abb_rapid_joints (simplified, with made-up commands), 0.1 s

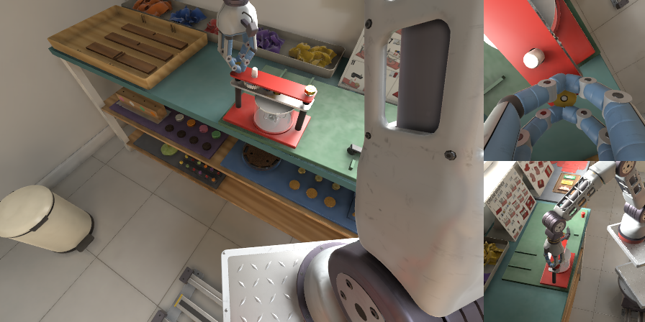R joints -15 29 95 0 57 -97, 856 148 181, 0 0 -100, -37 93 0, 0, tips 20 -2 145, 18 5 145, -18 2 143, -18 -4 145. Torso joints 355. Head -5 56. Camera 301 184 534, 55 -5 -83, -9 -100 0
MoveAbsJ [-15.0,29.0,94.7,-0.3,56.7,-96.8], v10, fine, tool0;
g_MoveTo 0.0;
Set_thumb [19.6,-2.2,144.8];
Set_index [18.4,4.8,145.3];
Set_middle [-18.4,1.6,143.3];
Set_ring [-18.4,-4.5,144.9];
Set_torso [355.0];
Set_head [-4.9,56.5];

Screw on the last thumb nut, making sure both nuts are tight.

MoveAbsJ [-15.0,28.9,94.8,0.0,56.7,-68.4], v20, fine, tool0;
Set_thumb [18.5,22.0,129.4];
Set_index [18.4,-30.7,119.8];
Set_middle [-18.4,-29.7,119.6];
Set_ring [-18.4,30.5,119.0];
